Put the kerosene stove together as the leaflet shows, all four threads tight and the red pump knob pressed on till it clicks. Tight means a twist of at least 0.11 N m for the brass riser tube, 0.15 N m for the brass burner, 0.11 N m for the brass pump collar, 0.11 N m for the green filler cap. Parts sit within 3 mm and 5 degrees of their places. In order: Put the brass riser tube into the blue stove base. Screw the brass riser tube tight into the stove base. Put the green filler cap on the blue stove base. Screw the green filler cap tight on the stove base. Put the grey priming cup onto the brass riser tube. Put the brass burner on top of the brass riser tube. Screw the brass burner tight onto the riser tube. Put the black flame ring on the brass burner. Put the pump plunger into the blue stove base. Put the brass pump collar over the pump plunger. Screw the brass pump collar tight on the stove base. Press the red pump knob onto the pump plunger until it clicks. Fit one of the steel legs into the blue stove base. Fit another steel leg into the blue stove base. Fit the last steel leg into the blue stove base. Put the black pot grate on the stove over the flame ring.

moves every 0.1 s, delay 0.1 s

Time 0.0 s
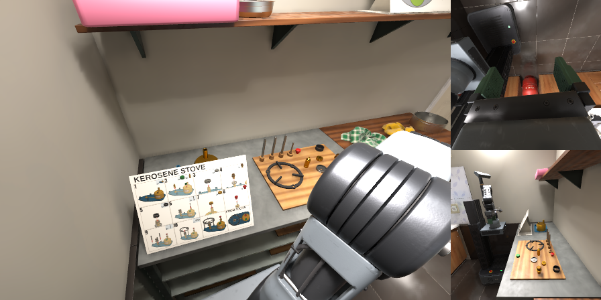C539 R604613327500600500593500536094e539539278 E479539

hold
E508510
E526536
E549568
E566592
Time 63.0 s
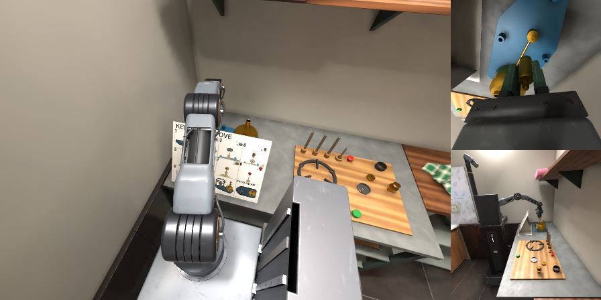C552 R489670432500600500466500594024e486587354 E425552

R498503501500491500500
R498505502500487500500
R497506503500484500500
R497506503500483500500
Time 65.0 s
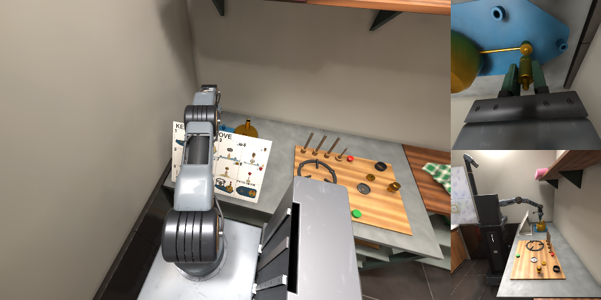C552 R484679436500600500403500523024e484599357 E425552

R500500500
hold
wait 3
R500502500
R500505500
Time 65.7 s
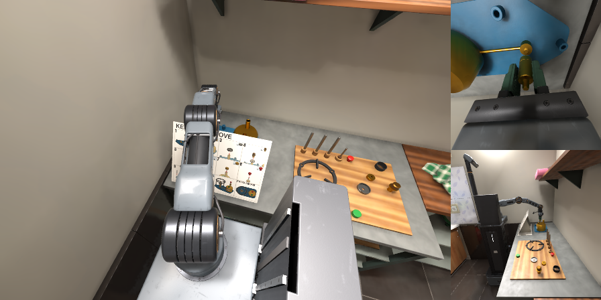C552 R484679436500600500403500523024e484599357 E425552

R500508500
R500510499
R500509499
R500506500
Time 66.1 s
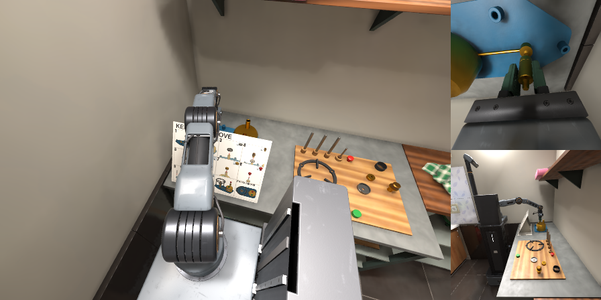C552 R484683435500600500403500523024e484602357 E425552

R499504501
R499503501
R499502501
hold
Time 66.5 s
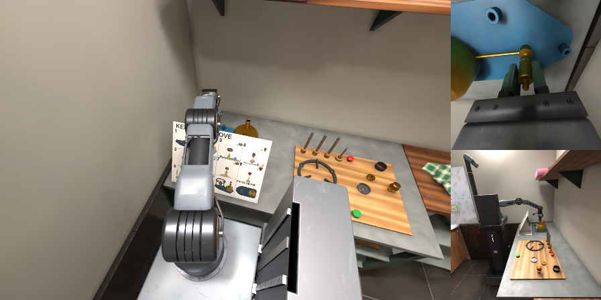C552 R484685436500600500403500523024e483604358 E425552

hold
hold
R500500500
R501502500
R501503499
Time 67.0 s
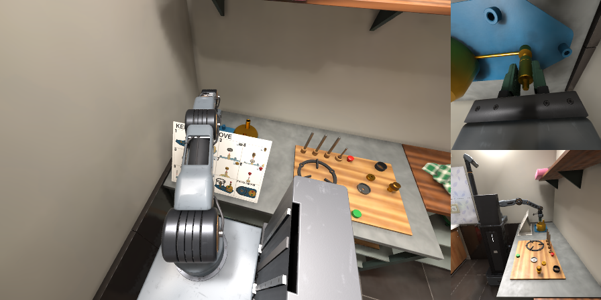C552 R484686436500600500403500523024e483604358 E425552

R500503500
R500503500
R500503499
R500503499
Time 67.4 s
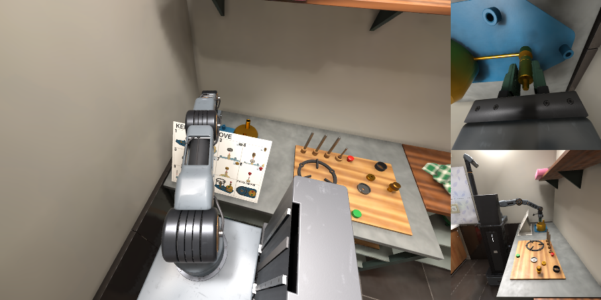C552 R484688436500600500403500523024e483605358 E425552

R500503500
R500503500
R499502500
R499501500
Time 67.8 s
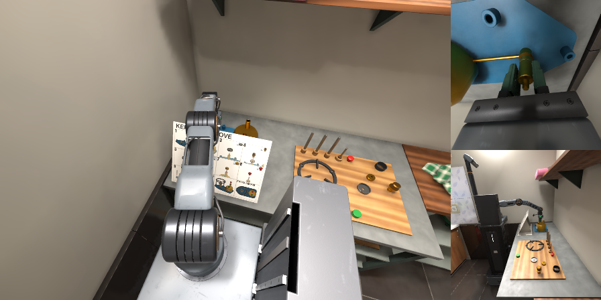C552 R483689436500600500403500523024e483606358 E425552

R500501500
hold
hold
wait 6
R500499499
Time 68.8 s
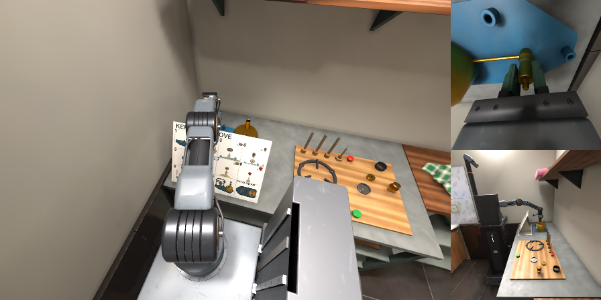C552 R484689436500600500403500523024e483606358 E425552

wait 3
R500500499
hold
R500501499
hold
R500502499
hold
hold
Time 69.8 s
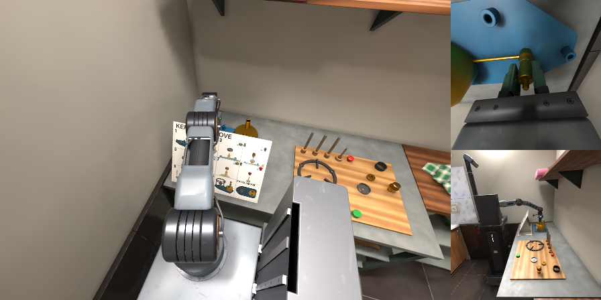C552 R484689436500600500403500523024e483606358 E425552

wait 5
R500502499500509501506
R500502499500520501500
R500502500499530500500
R500502500499539500500
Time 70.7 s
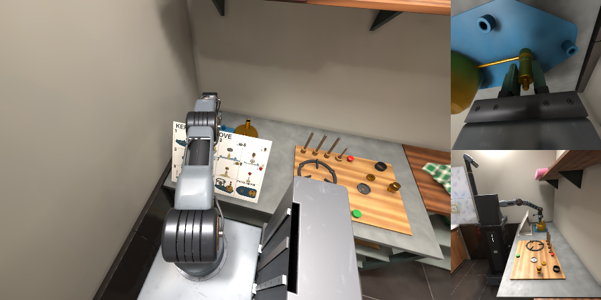C552 R484689436500600500412500548024e483607358 E425552

R500502500500543500500
R499502500500543500500
R499502500500543500500
R499502500500544500500
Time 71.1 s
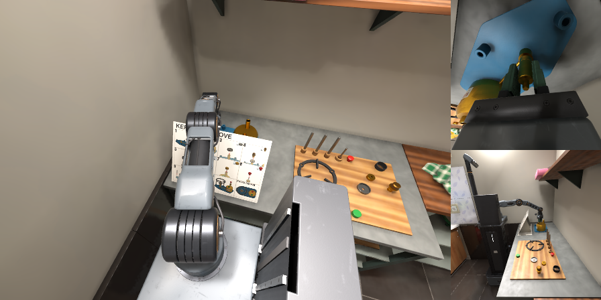C552 R484689436500600500459500591024e483607358 E425552

R499502500500544500500
R499502500500544500500
R499502500500543500500
R499502500500543500500
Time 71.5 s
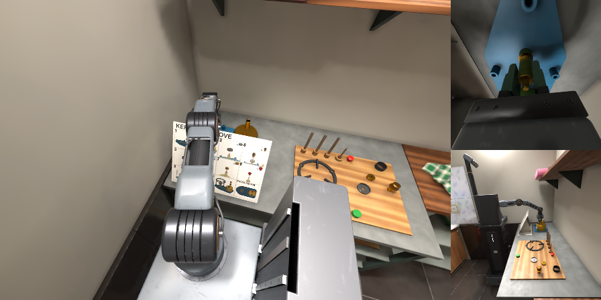C552 R484689436500600500523500597024e483606358 E425552

R499502500500544500500
R499502500500544500500
R499502500500544500500
R499502500500541500500
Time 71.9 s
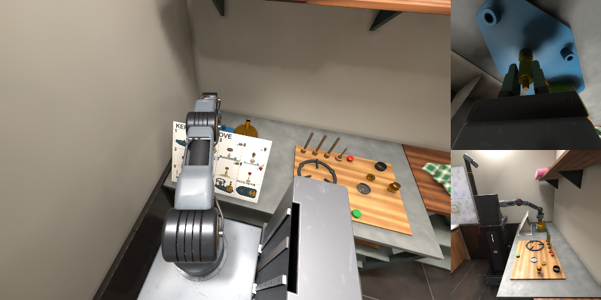C552 R484689436500600500578500563024e483606358 E425552

R499502501500534500500
R500501501500525500500
R500501501500513500500
hold
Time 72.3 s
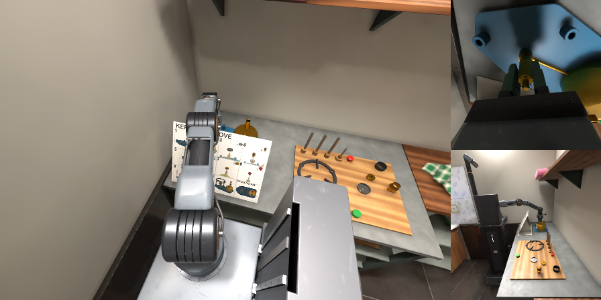C552 R484689436500600500595500530024e484606358 E425552

R500501501500501500500
hold
hold
R500502501500509500500
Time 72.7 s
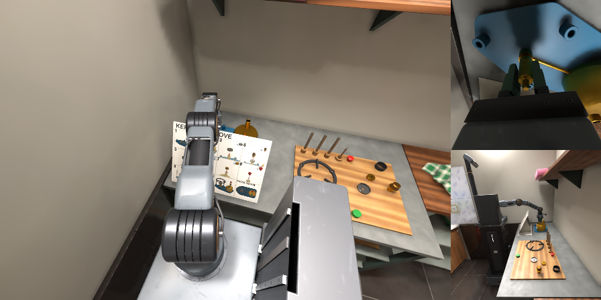C552 R484689436500600500596500529024e483606358 E425552

R500502501500519500500
R500502501500530500500
R500502500500539500500
R500502501500543500500
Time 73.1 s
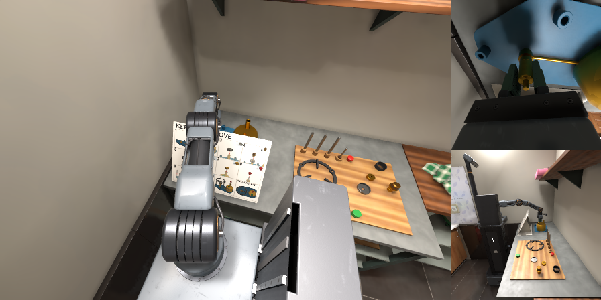C552 R484690436500600500599500487024e483606358 E425552

R500502501500543500500
R501502501500543500500
R501501500500543500500
R500501500500543500500
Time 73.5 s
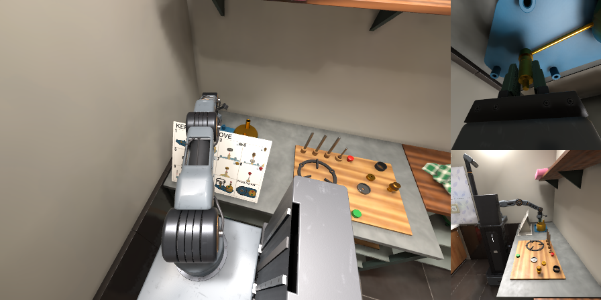C552 R484690436500600500571500430024e484606358 E425552

R500501500500543500500
R501501500500542500500
R501501500500542500500
R501502500500543500500
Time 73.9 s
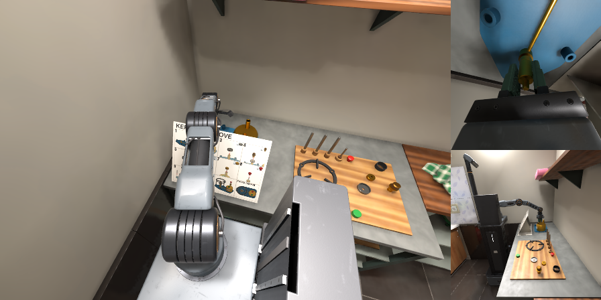C552 R484690435500600500514500401024e484606358 E425552

R500502500500543500500
R500501500500543500500
R501501500500543500500
R501501500500543500500
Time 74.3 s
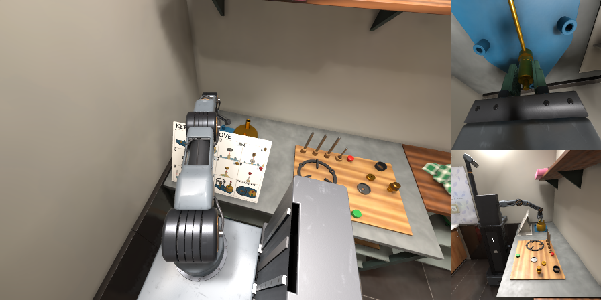C552 R484690435500600500451500413024e483606358 E425552

R500501500500543500500
R501501500500542500500
R501501500500541500500
R500501500500534500500
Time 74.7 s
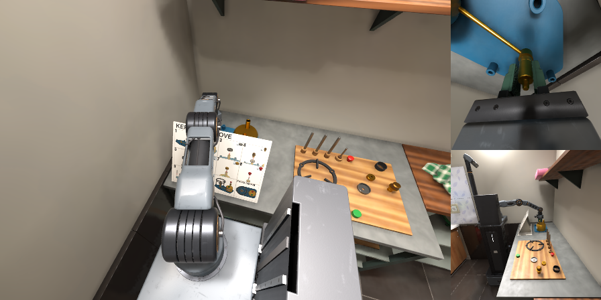C552 R484690436500600500409500460024e484607358 E425552

R500501500500524500500
R500501500500512500500
R500501500500504500500
hold
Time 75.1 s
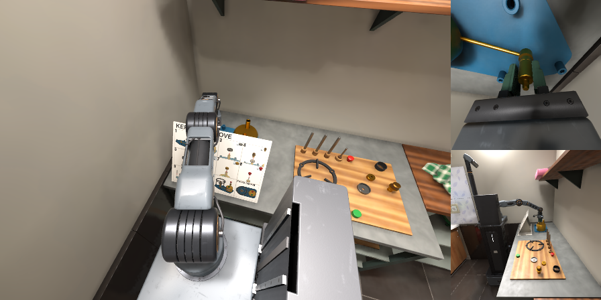C552 R484690436500600500402500481024e483607358 E425552

hold
hold
R500501500500500500515
R500501500500500500512
hold
R500501500500499500500
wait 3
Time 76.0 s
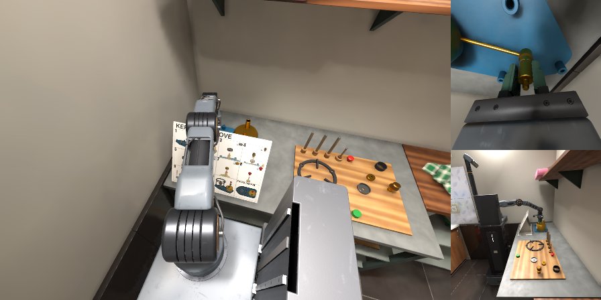C552 R484690436500600500402500482028e483607358 E425552

hold
hold
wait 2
R500500500500498500500
R500500500500490500500
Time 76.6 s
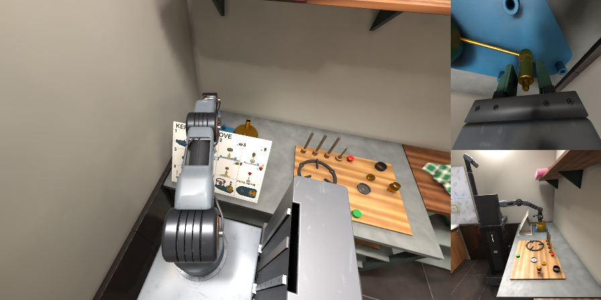C552 R484690436500600500402500481036e483607358 E425552

R500500500500479500500
R500500500500466500500
R500500500500456500500
R500500500500453500500
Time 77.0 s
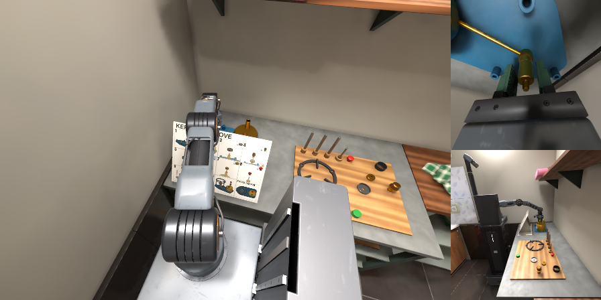C552 R484690435500600500417500444036e483607358 E425552

R500500500500452500500
R501500500500451500500
R501500500500451500500
R500500500500451500500
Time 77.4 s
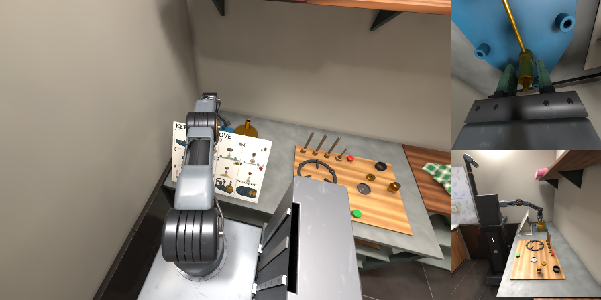C552 R484690436500600500476500403036e484607358 E425552

R499500500500452500500
R499500500500452500500
R500500499500452500500
R500500499500451500500
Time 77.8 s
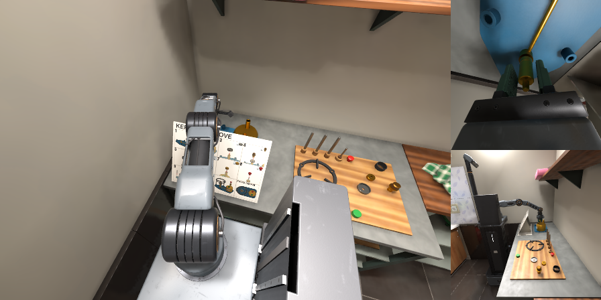C552 R484690436500600500547500412036e483606358 E425552

R500500500500451500500
R500500501500452500500
R500500501500452500500
R500500500500451500500
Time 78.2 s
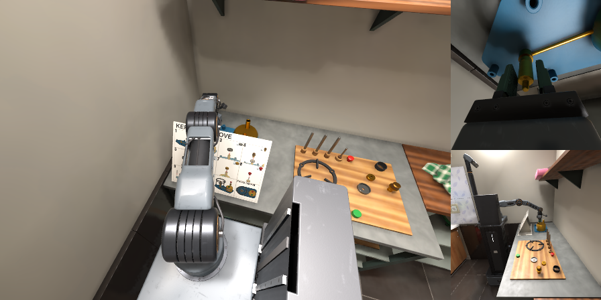C552 R484690436500600500594500466036e484607358 E425552

R500500500500451500500
R500500500500451500500
R500500500500452499500
R500500500500452499500
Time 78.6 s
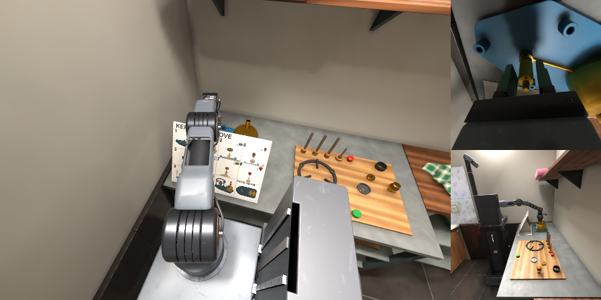C552 R484690436500600500592500538036e483607358 E425552

R500500500500451500500
R500500500500451500500
R500500500500452500500
R499500500500452500500
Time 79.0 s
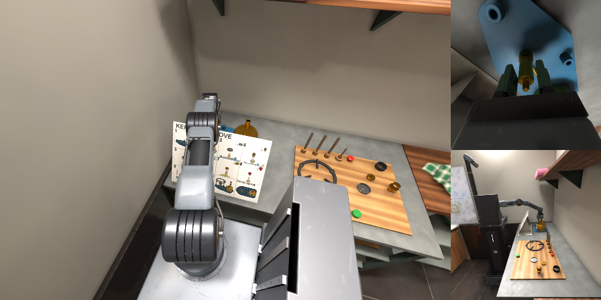C552 R484690436500600500543500590036e483607358 E425552

R499500500500452500500
R500500499500452500500
R500500500500451500500
R501500500500451500500
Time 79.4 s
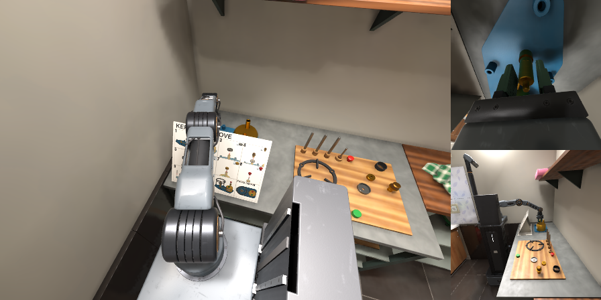C552 R483690435500600500471500596036e483606358 E425552

R500500500500452500500
R500500500500452500500
R500500501500453500500
R500501500500462500500
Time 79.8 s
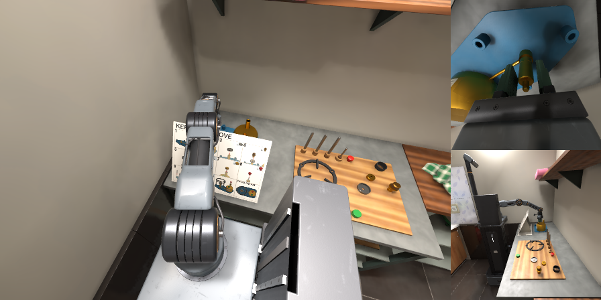C552 R483690435500600500414500552036e483607358 E425552

R500500500500472500500
R500500500500485500500
R500500500
hold
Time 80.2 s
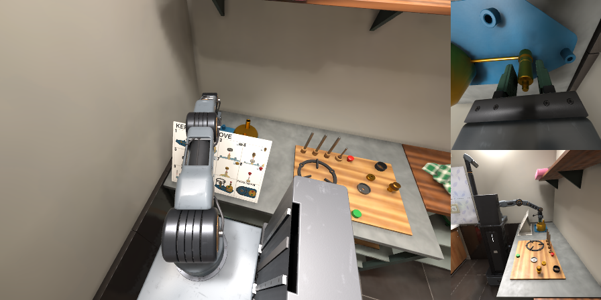C552 R483690435500600500402500519036e483607358 E425552

hold
R500500500500500500496
hold
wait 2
R500500500500500500496
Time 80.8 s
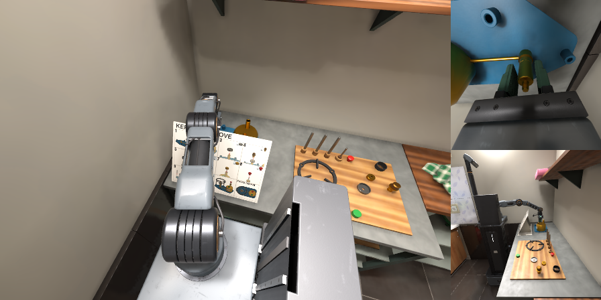C552 R483690435500600500402500519032e483607358 E425552

hold
R500500500500500500496
hold
R500500500500500500496
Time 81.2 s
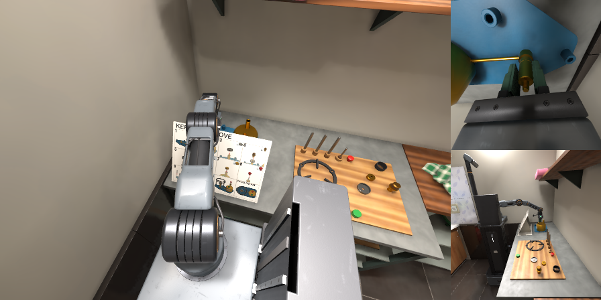C552 R483690435500600500402500519025e483607358 E425552

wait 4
R500501500
R500501501500505500500
R500501501500513500500
R500501501500523500500
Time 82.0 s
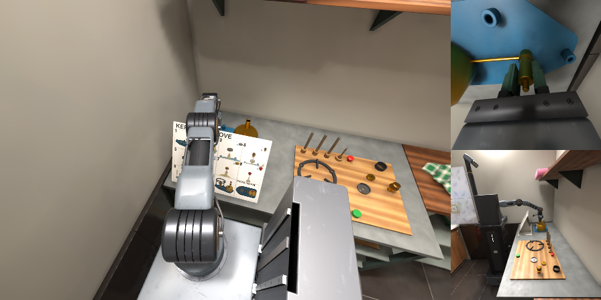C552 R484690436500600500403500525025e483607358 E425552

R500501501500533500500
R501501501500539500500
R501501500500541500500
R501501500500542500500
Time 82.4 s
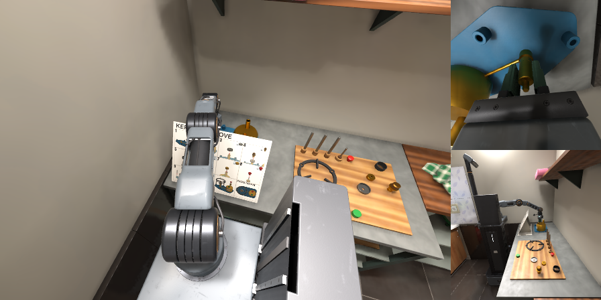C552 R484690436500600500427500568025e484607358 E425552

R500501500500542500500
R500501500500541500500
R500501500500541500500
R501501500500541500500
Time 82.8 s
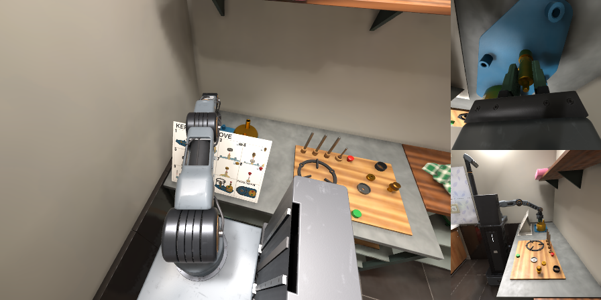C552 R483690436500600500481500598025e483607358 E425552

R501501500500540500500
R501501500500541500500
R501501500500541500500
R501501500500540500500
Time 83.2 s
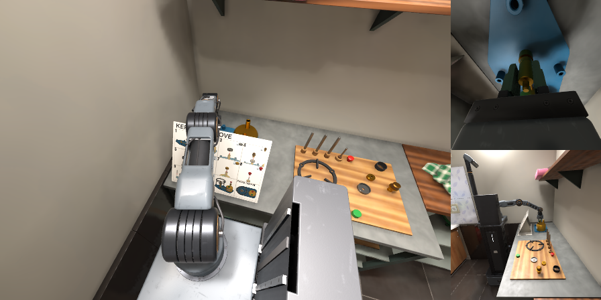C552 R484690436500600500542500591025e484607358 E425552

R500500500500541500500
R500500500500541500500
R500500500500541500500
R500500500500540500500
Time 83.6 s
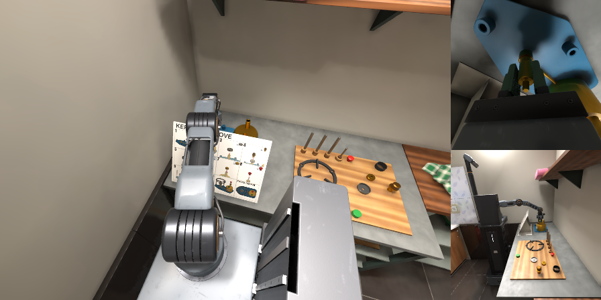C552 R484690436500600500587500549025e483607358 E425552

R500500500500541500500
R500500500500540500500
R500500499500541500500
R500500499500541500500
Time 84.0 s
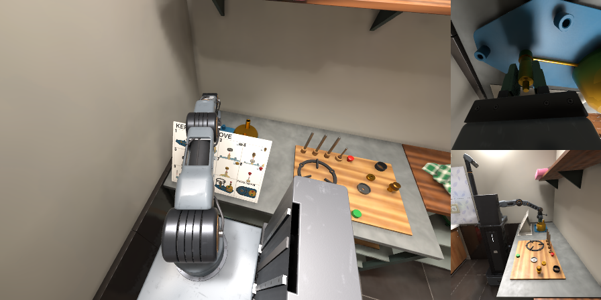C552 R484690436500600500599500490025e483607358 E425552

R500500499500541500500
R500500499500541500500
R500500499500541500500
R500500499500540500500
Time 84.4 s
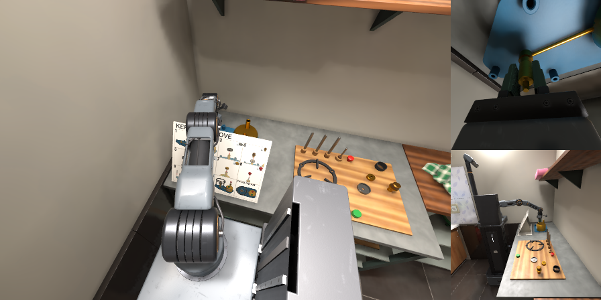C552 R484690436500600500575500434025e483607358 E425552

R500500499500541500500
R500500499500541500500
R500499499500541500500
R500499499500541500500
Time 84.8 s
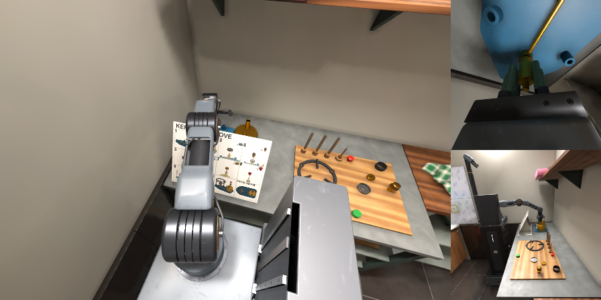C552 R484690435500600500522500403025e483607358 E425552

R500499499500541500500
R500499499500540500500
R500499499500540500500
R500499499500541500500
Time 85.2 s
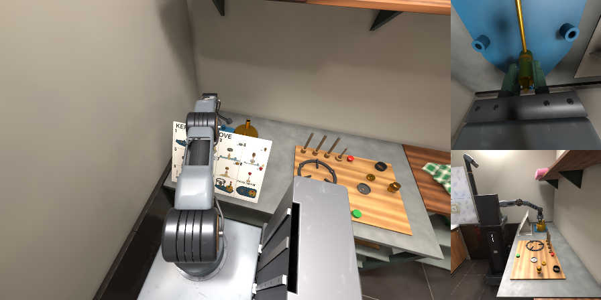C552 R484690435500600500462500408025e483607358 E425552

R500499500500541500500
R500499500500541500500
R499499500500541500500
R499499500500536500500
